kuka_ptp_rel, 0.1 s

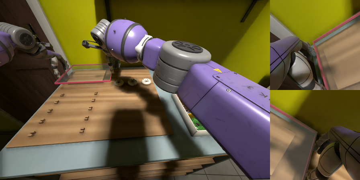R joints 133 -9 -84 39 -121 75 -125, 718 88 71, 0 0 -100, 100 -8 0, 50, tips 14 14 124, 21 79 125, 4 79 125, -12 80 122. L joints 139 51 -98 64 82 -59 23, 709 377 70, 0 1 -100, -99 -11 -1, 79, tips 15 0 124, 24 -94 125, 6 -94 125, -10 -40 66. Torso joints 235. Base. Camera 220 -6 325, 76 -5 -65, -7 -100 0

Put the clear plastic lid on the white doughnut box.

R: PTP_REL {A1 0.15, A2 0.08, A3 0.04, A4 0.26, A5 0.06, A6 0.22, A7 0.11}
R: GRIP(51.0)
R: SET_thumb({thumb_x 1.0, thumb_y 0.9, thumb_z -0.2})
R: SET_index({index_x 0.4, index_y -0.7, index_z 1.0})
L: PTP_REL {A1 0.10, A2 -0.08, A3 0.11, A4 -0.19, A5 0.07, A6 -0.18, A7 -0.17}
L: GRIP(81.5)
